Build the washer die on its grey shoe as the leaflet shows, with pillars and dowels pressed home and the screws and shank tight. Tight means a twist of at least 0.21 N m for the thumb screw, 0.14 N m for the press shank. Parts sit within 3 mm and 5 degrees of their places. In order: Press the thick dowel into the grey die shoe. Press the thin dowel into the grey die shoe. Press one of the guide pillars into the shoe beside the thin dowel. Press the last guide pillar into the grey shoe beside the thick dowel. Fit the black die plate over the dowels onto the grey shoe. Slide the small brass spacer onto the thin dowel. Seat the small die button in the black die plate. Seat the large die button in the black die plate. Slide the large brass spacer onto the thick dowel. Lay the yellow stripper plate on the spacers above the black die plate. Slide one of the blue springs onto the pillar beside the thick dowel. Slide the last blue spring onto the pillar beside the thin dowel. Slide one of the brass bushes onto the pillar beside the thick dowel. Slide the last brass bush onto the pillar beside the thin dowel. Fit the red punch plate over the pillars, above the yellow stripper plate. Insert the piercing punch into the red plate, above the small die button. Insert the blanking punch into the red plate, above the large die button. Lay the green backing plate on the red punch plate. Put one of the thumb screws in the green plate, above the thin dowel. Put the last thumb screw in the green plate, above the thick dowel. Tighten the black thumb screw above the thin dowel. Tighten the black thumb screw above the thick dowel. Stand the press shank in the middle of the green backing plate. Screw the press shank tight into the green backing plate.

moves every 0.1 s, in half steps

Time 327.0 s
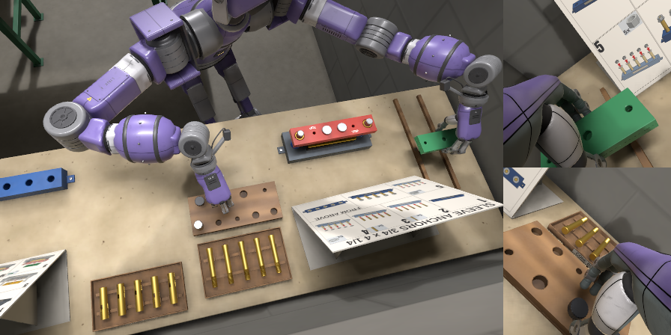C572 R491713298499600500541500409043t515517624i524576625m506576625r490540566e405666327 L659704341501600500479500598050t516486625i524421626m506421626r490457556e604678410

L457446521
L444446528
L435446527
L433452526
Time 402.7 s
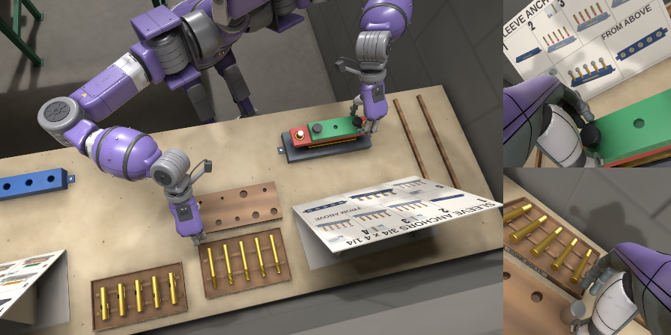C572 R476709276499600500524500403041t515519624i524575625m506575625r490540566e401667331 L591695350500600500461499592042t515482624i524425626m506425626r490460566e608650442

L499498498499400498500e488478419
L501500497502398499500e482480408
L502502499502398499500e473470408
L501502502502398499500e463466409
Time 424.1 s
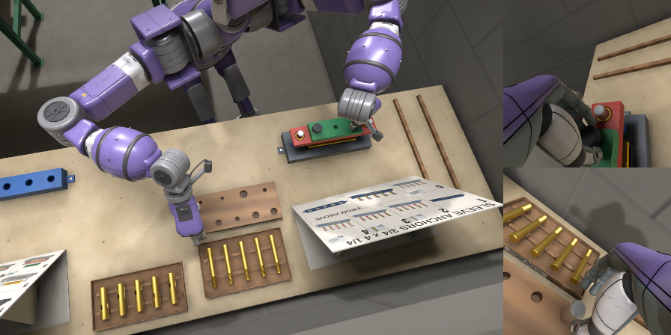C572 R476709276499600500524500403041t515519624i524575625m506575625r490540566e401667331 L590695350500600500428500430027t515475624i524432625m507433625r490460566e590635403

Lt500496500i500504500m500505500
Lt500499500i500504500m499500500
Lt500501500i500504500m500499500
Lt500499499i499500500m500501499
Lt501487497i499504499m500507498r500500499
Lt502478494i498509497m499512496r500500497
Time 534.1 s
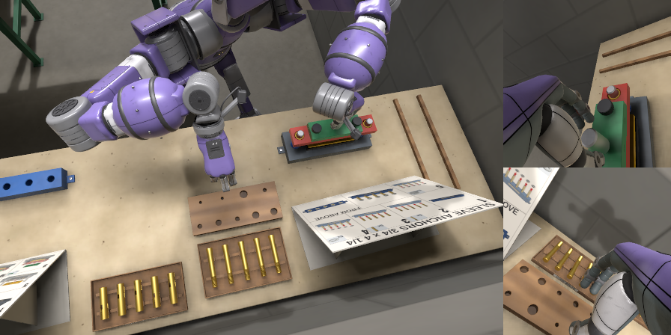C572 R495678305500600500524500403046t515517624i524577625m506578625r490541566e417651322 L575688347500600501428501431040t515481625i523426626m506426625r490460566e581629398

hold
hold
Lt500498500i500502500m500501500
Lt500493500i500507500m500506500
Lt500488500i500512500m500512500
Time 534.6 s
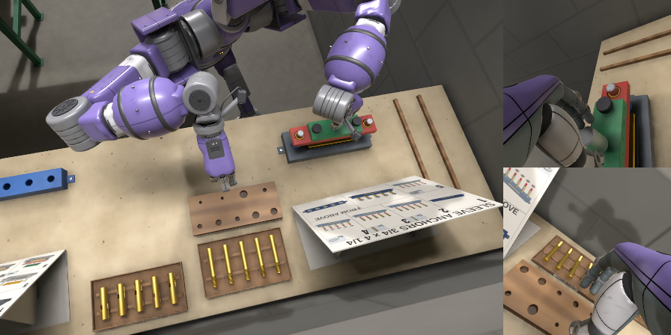C572 R495678305500600500524500403046t515517624i524577625m506578625r490541566e417651322 L575689348500600500428500430036t515479625i523428626m506428625r490460566e581629398

Lt500488500i500513500m500512500
Lt500498499i500502499m500501499
Lt500495498i500500499m500499499r500500499
Lt501490496i499502498m500501498r500500497
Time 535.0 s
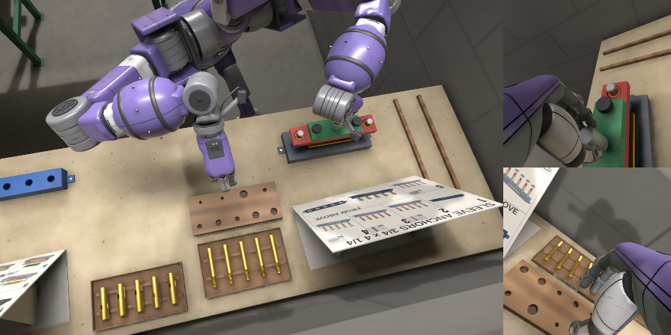C572 R495678305500600500524500403046t515517624i524577625m506578625r490541566e417651322 L575689347500600500428500430022t515472624i523436625m506435625r490460566e581629398

Lt501488497i499505499m500504499
Lr500500497
L503500501500508500500t501489497i500505499m500503499r500500497
L503500501500520500500t501488497i500505499m500503499r500500497
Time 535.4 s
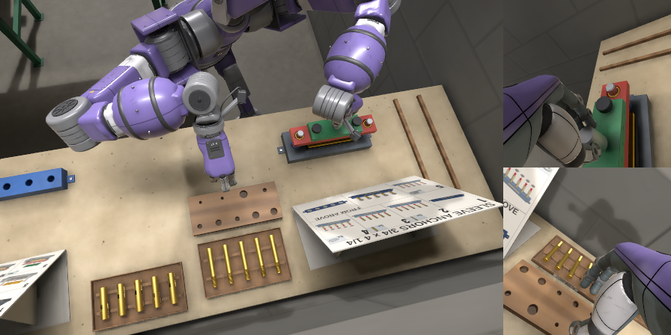C572 R495678305500600500524500403046t515517624i524577625m506578625r490541566e417651322 L575689347500600501427500432019t515471624i523438625m506437624r490460562e581629398

L503500501500534500500r500500497
L503500501500548500500r500499497
L503500501500560500500e517488532
L501500502500566500500r500499498e522488539
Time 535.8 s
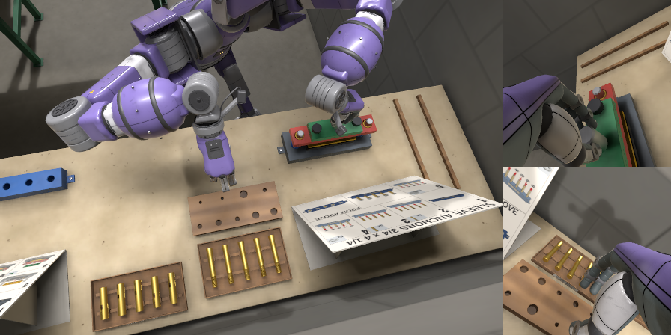C572 R495678305500600500524500403046t515517624i524577625m506578625r490541566e417651322 L575689347500600501409500458018t516471624i524438625m506437624r490459558e584628402

L501500502500568500500e527494543
L501500502500570500500e532500548
L501500502500572500500t499488497i499505498r500499499e539510549
L503500501500572500500e547530548
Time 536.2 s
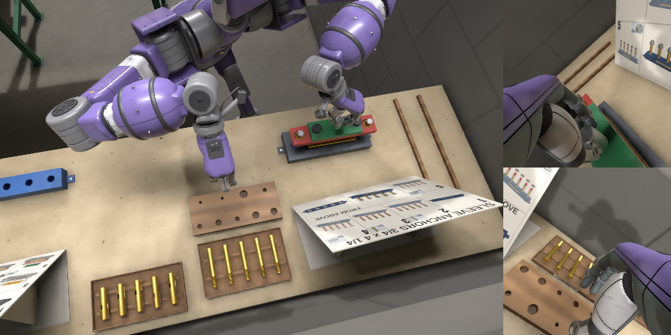C572 R495678305500600500524500403046t515517624i524577625m506578625r490541566e417651322 L575689347500600500400500505018t516470624i524438625m506437624r490458557e590628411

L503500501500572500500e557550547
L503500501500570500500e553552548
L503500501500570500500e547554550
L503500501500570500500e543552554
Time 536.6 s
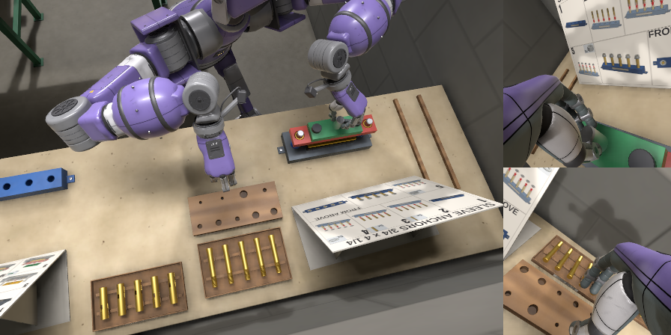C572 R495678305500600500524500403046t515517624i524577625m506578625r490541566e417651322 L575689347501600501412500547018t516470624i524437625m506437624r490457556e600638420

L503500501498570501500
L503500501498570501500
L503500501500570500500
L503500501500570500500
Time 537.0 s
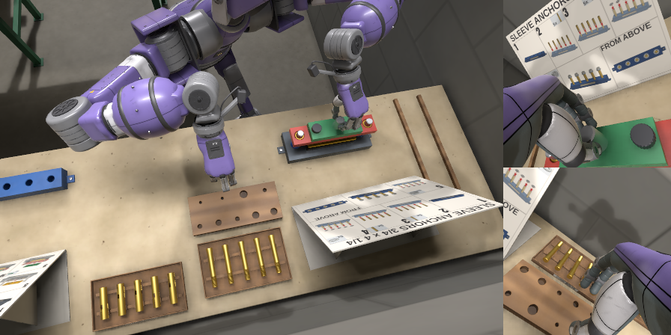C572 R495678305500600500524500403046t515517624i524577625m506578625r490541566e417651322 L575689347501600500450500586018t516470624i524437625m506437624r490457556e606646431

L503500501501572502500e516528545
L503500501501572502500
L502500499498570501500
L502500499498568501500
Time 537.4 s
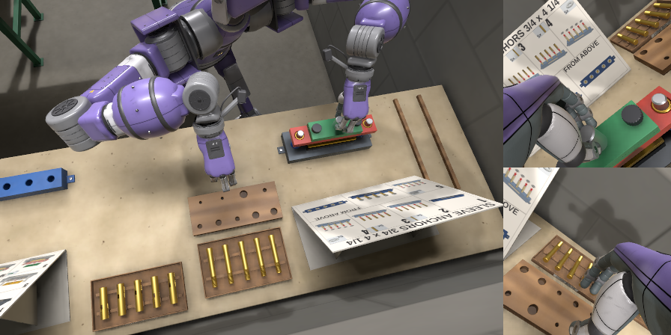C572 R495678305500600500524500403046t515517624i524577625m506578625r490541566e417651322 L575689347500600501491499600018t516469624i524437625m506437624r490457556e609652437

L502500499498572501500
L502500499500572500500
L502500499500570500500e502516482
L500500500500570500500t498490497i499507498m500504499e500512472
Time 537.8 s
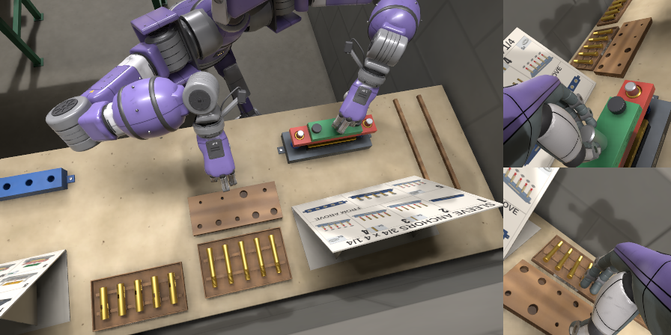C572 R495678305500600500524500403046t515517624i524577625m506578625r490541566e417651322 L575689347501600500540500592018t516469624i524437625m506436624r490457556e610657436

L500500500501568502500e498514468
Re500498500 L499500498501562502500e496514463
L499500498500552500500e496510461
L501500497500540500500
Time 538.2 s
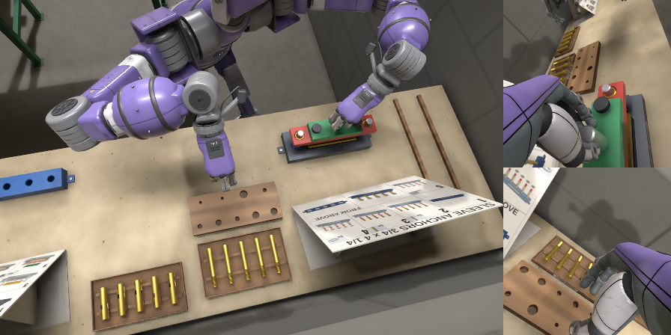C572 R495677305500600500524500403046t515517624i524577625m506578625r490541566e417651323 L575689347500600500579500562018t515470624i524437625m506436625r490457556e609659429

L500500500500522500500
L500500500500508500500
hold
hold
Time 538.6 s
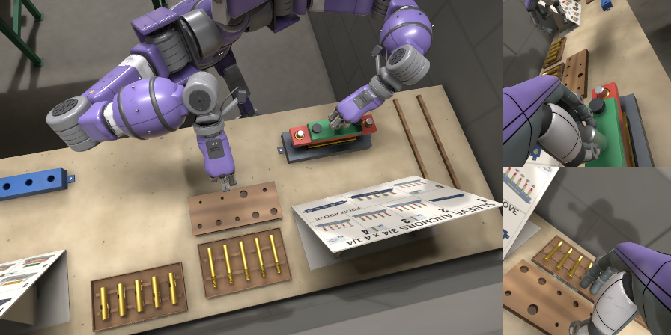C572 R495678305500600500524500403046t515517624i524577625m506578625r490541566e417651322 L575689347500600500584500554018t515470624i524437625m506436625r490457556e609660427

Lt500493498i499504499m500503499
Lt500498500i500501500m500501500
Lt500501500i500499500m500499500
Lt500501500i500499500m500498500
Lt500502500i500498500m500498500
Lt500502500i500497500m500497500
Lt500507500i500493500m500493500r500501502
Lt500507500i500492500m500493500r500501505
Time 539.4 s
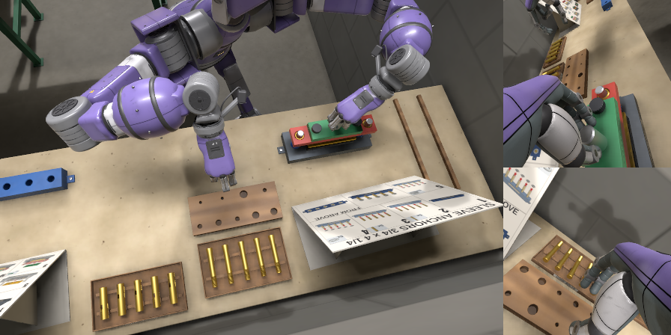C572 R495678305500600500524500403046t515517624i524577625m506578625r490541566e417651322 L575689347500600500584500554028t515474624i524432625m506432625r490458557e609660427

Lr500501505
Lr500501506
Lr500501505
hold
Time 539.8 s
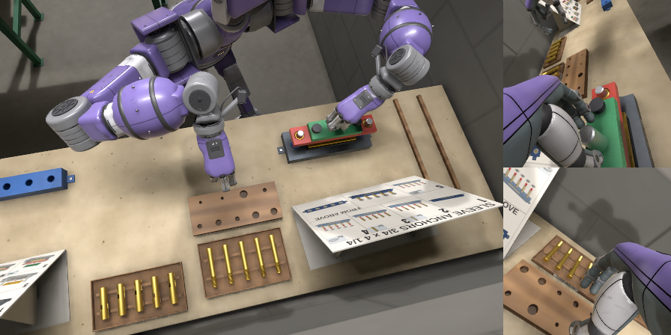C572 R495678305500600500524500403046t515517624i524577625m506578625r490541566e417651322 L575689347500600500584500554038t515479624i524427625m506427625r490459564e609660427

L500500500500496500500
L500500500500482500500r500500501
L502500499500462500500
L502500499500440500500
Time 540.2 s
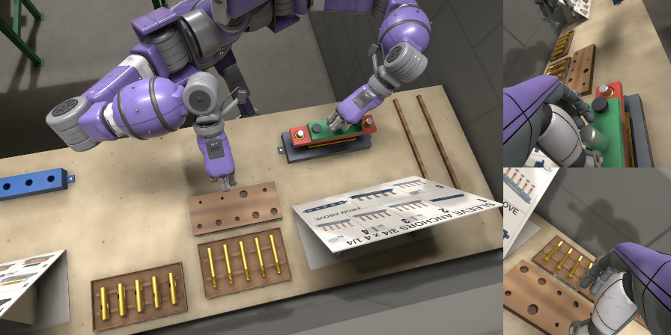C572 R495678305500600500524500403046t515517624i524577625m506578625r490541566e417651322 L575689347500600500577500564038t515480624i524426625m506427625r490460566e609660430

L501500502500422500500e503478551
L501500502500410500500
L500498500500404500500
L497498499500402500500
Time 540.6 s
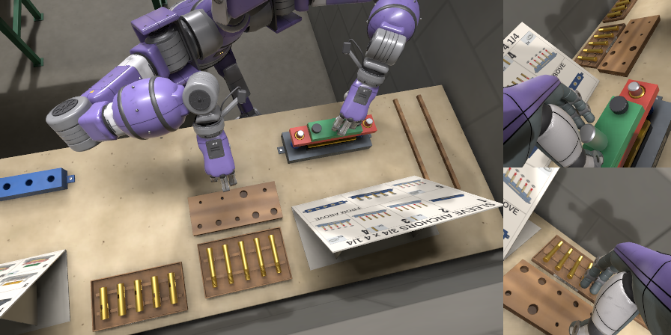C572 R495678305500600500524500403046t515517624i524577625m506578625r490541566e417651322 L575689347500600501535499594038t515480624i524426625m506427625r490460566e609655438

L498500501500402500500
L500500500500400500500e485456472
L499500498500402500500e479452452
L499500498499402498500e478466431
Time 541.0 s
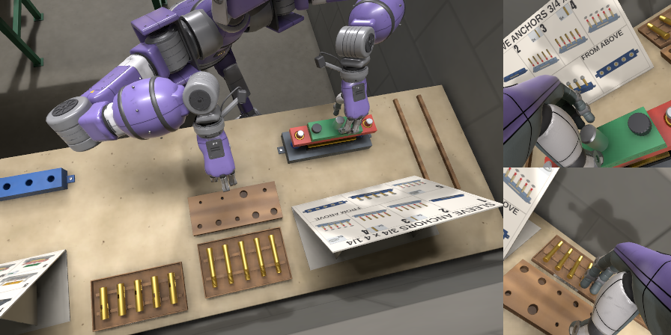C572 R495678305500600500524500403046t515517624i524577625m506578625r490541566e417651322 L575689347500600501467499594038t515480624i524426625m506427625r490460566e607647433

L499500498499398498500e474474416
L500500500502398499500e466470412
L500500500502402499500e455460417
L498500501502400499500e449464419
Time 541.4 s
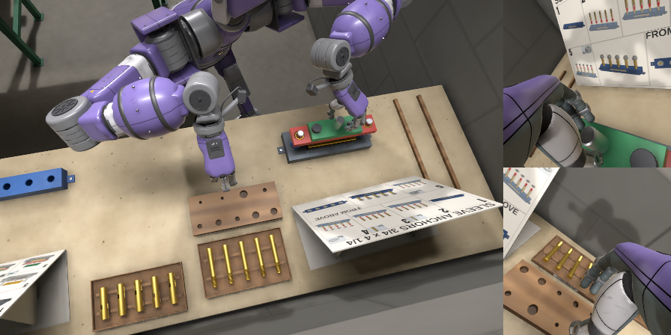C572 R495678305500600500524500403046t515517624i524577625m506578625r490541566e417651322 L576689347499600500413500550038t515480624i524426625m506427625r490460566e600640417

L498502501502400499500e447470424
L498500501502400499500e440462435
L498500501502404499500e440458444
L498500501502406499500e443464453
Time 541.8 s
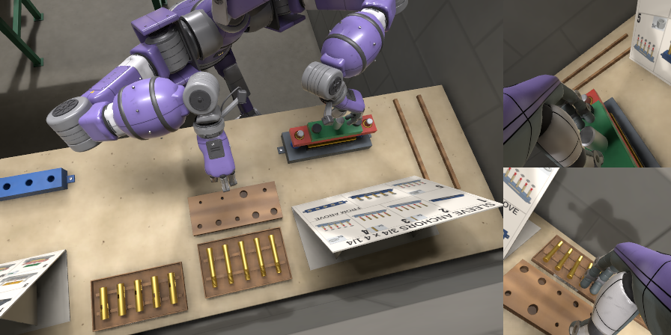C572 R495678305500600500524500403046t515517624i524577625m506578625r490541566e417651322 L575689347500600500402500482038t515480624i524426625m506427625r490460566e589633404

L500500500502418499500e449472464
L500500500500436500500e462482474
L500498500500456500500e478492483
L500500500500478500500
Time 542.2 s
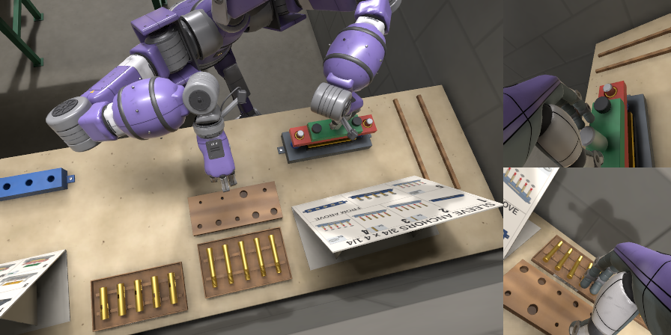C572 R495678305500600500524500403046t515517624i524577625m506578625r490541566e417651322 L575689347500600500426500432038t515480624i524426625m506427625r490460566e581629398

hold
hold
hold
Lt500496500i500503500m500503500
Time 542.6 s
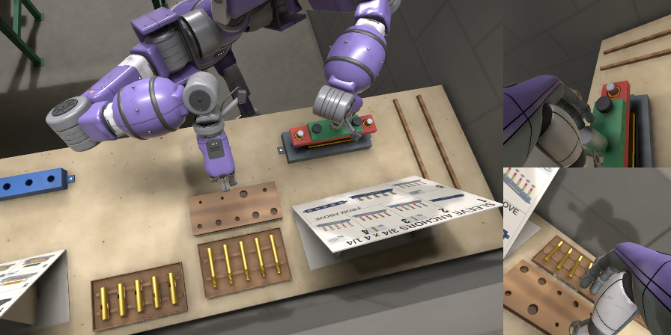C572 R495678305500600500524500403046t515517624i524577625m506578625r490541566e417651322 L575689347500600500429500430038t515479624i524427625m506427625r490460566e581629398

Lt500491500i500509500m500509500
Lt500488500i500512500m500511500
Lt500489500i500512500m500511500
Lt501499499i499499500m500499500
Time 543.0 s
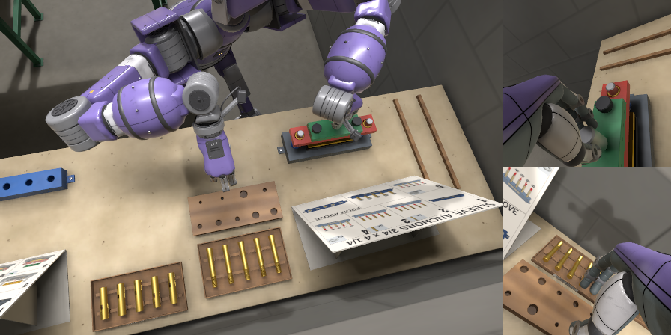C572 R495678305500600500524500403046t515517624i524577625m506578625r490541566e417651322 L575689347500600500429500430019t515472625i524438626m506437626r490460566e581629398

L501500502t501495498i499498499m500498499r500500498
Lt501489496i499501498m500501498r500500497
Lr500500497
L501500502500504500500t501488497i500505499m500505499r500500497
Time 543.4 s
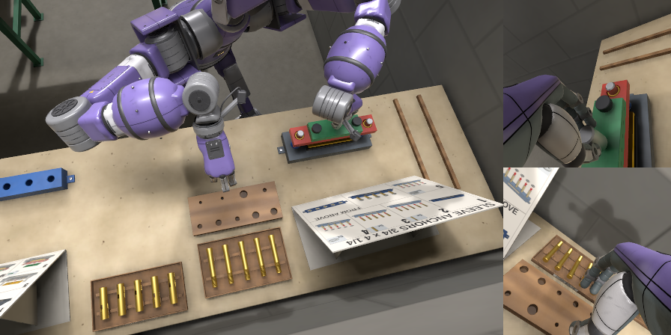C572 R495678305500600500524500403046t515517624i524577625m506578625r490541566e417651322 L575689347500600500428500430019t515471624i524436624m506436624r490460563e581629398

L503498501500514500500m500504499r500500497
L503498501500526500500r500500497
L503500501500542500500r500500497
L503500501500554500500i499503499r500499497
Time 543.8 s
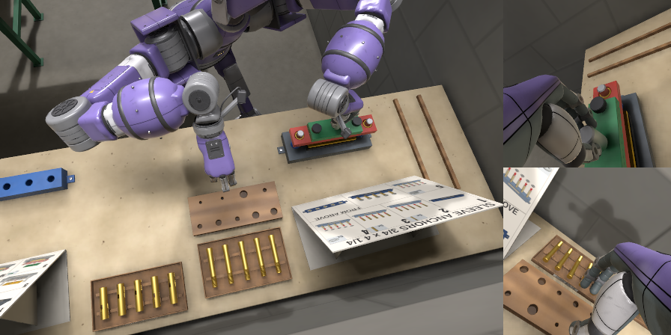C572 R495678305500600500524500403046t515517624i524577625m506578625r490541566e417651322 L575689347500600501415500448018t516471624i524437625m506437624r490459559e582629400

L503500501500564500500t500488497
L503500501500568500500r500499498e522490541
L503500501500570500500
L503500501500572500500
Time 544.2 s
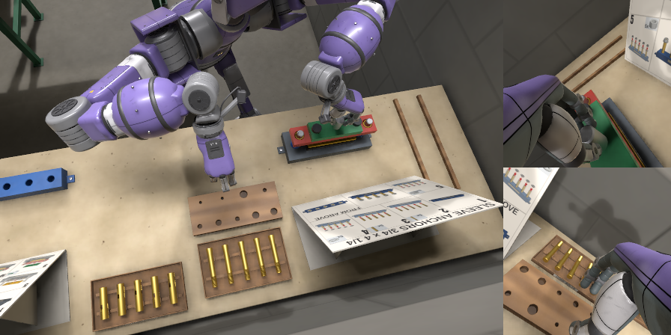C572 R495678305500600500524500403046t515517624i524577625m506578625r490541566e417651322 L575689347500600501400500493018t516471624i524437625m506437624r490458557e587627407

L503500501500570500500r499499499e544522547
L503500501498570501500e550538547
L503500501498570501500e556552549
L503500501500570500500e555562547
